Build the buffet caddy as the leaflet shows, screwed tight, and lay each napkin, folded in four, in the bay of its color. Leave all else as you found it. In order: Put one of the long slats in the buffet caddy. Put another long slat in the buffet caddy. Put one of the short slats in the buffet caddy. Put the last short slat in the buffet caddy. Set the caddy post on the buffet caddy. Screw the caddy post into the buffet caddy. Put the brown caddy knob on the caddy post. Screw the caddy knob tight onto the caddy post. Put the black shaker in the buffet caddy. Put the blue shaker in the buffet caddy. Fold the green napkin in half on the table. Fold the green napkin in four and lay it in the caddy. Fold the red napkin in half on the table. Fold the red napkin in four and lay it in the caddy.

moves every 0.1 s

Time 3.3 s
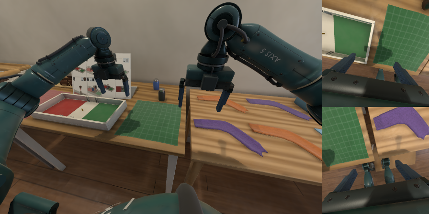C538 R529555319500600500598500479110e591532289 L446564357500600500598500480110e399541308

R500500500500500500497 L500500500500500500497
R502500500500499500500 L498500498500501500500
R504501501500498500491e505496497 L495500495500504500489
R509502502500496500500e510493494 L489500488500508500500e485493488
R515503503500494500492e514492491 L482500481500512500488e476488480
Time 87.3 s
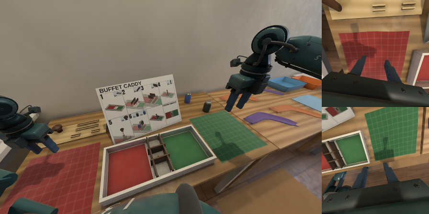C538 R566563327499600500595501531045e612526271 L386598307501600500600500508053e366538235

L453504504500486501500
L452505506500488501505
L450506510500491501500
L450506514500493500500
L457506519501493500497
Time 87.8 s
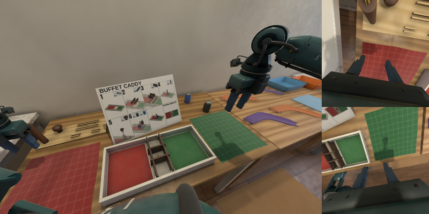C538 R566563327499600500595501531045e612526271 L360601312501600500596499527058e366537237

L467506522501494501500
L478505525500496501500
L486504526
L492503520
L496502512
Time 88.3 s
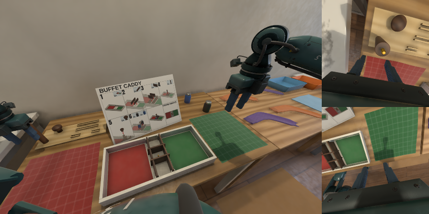C538 R566563327499600500595500531045e612526270 L351604323500600500595500532055e365539249

L498501506
hold
hold
hold
L500500502500500500503
L499500506500500500495
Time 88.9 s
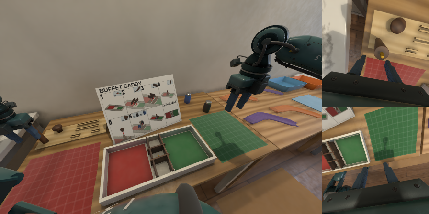C538 R566563327499600500595501531045e612526271 L350604324500600500595500531055e365539251

L496500512
L494500516500500500490
L494500519
L495500518
L496500514
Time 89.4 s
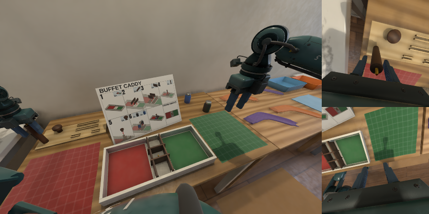C538 R566563327499600500595500531045e612526271 L348604332500600500595500531046e367541260

L497500508
L498500504
L500500501500500500503
hold
L500500500500500500496
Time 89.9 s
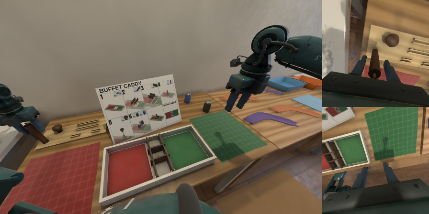C538 R566563327499600500595501531045e612526271 L347604335500600500595500531049e367542263

hold
hold
hold
L500500500500500500460
L500500500500500500460
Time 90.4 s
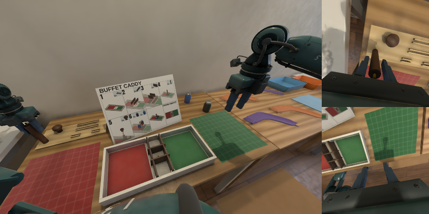C538 R566563327499600500595501531045e612526271 L347604335500600500595500531036e367542263

L500500500500500500464
hold
hold
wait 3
R499502500 L500496500
R498505500 L500491500
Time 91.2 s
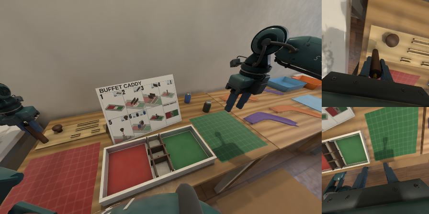C538 R566563327499600500595501531045e612526271 L347603335500600500595500531024e367542263

R497510500 L501482499
R495513500 L505476496500499500500
R495514501 L517473488500497500500
R494514501 L529474480500496500500
R494514501 L536481477500495500500
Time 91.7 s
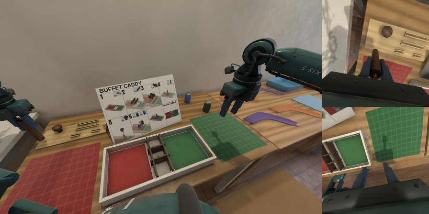C538 R563570328499600500595501531045e612529272 L355590329499600501593501535024e366540256

R495514501e499504503 L538489479500495500500e497500476
R495514501 L540494481500495499500e499502481
R494513501 L542496483500494499500e499502485
R494514501 L543499483499494499500
R494513501500500500503 L544499484499494499500
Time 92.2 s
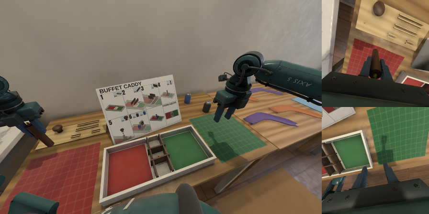C538 R560578329500600500595500531045e611532273 L377588319499600501589500545024e365541246

R493513501 L545499485499494499500
R493514501500500500496 L546498487500494499500
R492514502 L547499489500494499500
R492514501 L546499491500494500500
R492514502 L545499493499494500500
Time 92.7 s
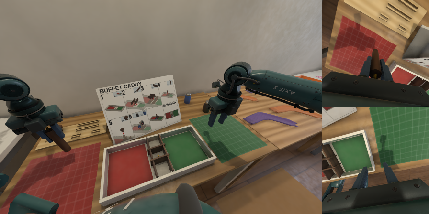C538 R556585329500600500595500531044e609535276 L401587313499600501584501555024e365540247

R492514502 L545498494499494499500
R492514502 L545498496500494499500
R492515502500500500497 L545499497500493499500
R493515502500500500507 L546499499500493500500
R493514502 L546499500500493500500
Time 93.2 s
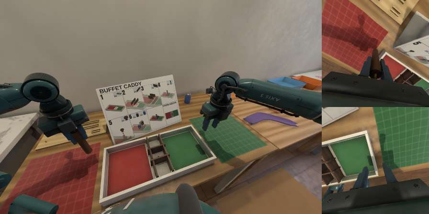C538 R552593330500600500595500531041e607539278 L425587311499600500577501564024e367540262

R493513501 L546499500500493499500
R494513500 L546499500500493499500
R496512501 L545499500500493500500
R497512501500500500503e499503502 L545500501500493500500e524494545
R497512500e498502501 L547501501500493499500e529491543
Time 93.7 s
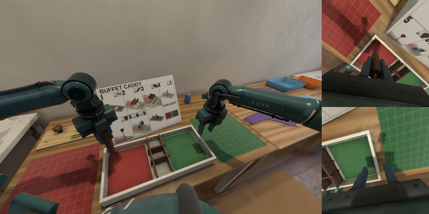C538 R549601331500600500595500531044e605542280 L450587311499600500568501574024e377542286

R498511500500500500496 L548501501500493499500
R499511501 L549501500500494500500
R500510501 L548500501500494500500
R500510500 L547500502500494499500
R499509500 L545501502500494499500e542497528
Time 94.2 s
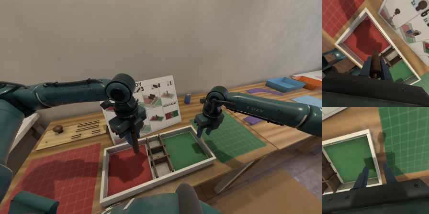C538 R549606331500600499595500531040e604545280 L475588311499600499559501581024e399541308

R499509500e500504500 L542502502501493500500
R500508500 L538501503501493500500
R500507500501500500500 L534503504500495499500
R499510499 L528508504500497499500
R500506500 L520507503500498499500
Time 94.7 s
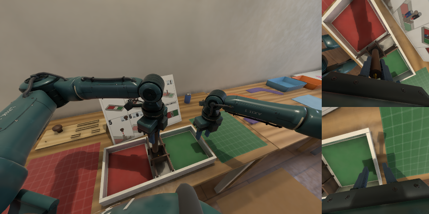C538 R548610331500600500595500531040e604546280 L493589313499600500551500586024e418538318

R500503500 L511504501500498500500
R500502500 L504502500
hold
R500500500
L500500500
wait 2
R500501500 L500501500
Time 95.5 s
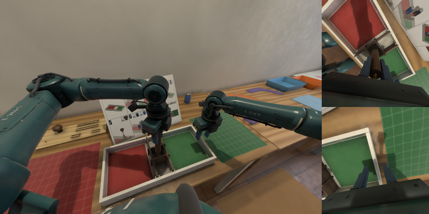C538 R548610331500600500595500531040e604546281 L495590313499600500550501587024e421539319

R500502500 L500503500501500499500
R501504500 L501506500
R501506501 L500509499
R501507501 L500512499
R501506500 L500513500
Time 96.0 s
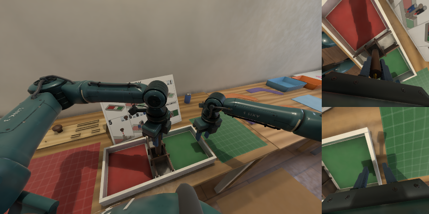C538 R549612331500600500595500531040e604547281 L495593313500600501550499587024e420541319

R500506499 L500512501
R500506500 L500511500
R500507500 L500509500
R500507500 L500507500
R500507500 L501505500
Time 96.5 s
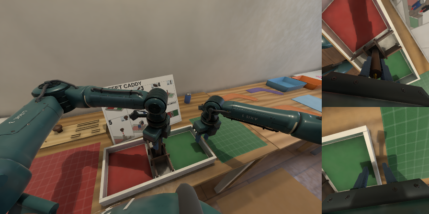C538 R549616331500600500595500531040e604549280 L495599313500600501550499587024e420544319

R500506500 L500505500
R500506500 L500504500
R500506500 L500503500
R500505500
R500503500
